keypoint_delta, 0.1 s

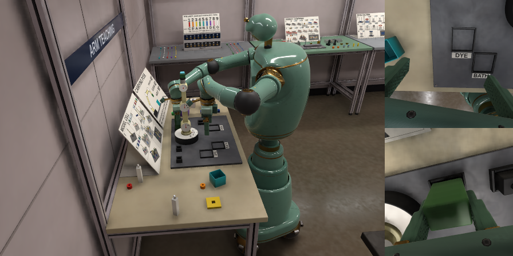R -123 811 1516, 0 100 -1, -5 1 100, 50. L 45 675 1191, 1 100 0, 15 0 99, 110. Base. Camera 1727, -2 50 87, 100 5 0

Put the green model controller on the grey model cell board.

R500506500498500510499500490 L500500500 B500500500
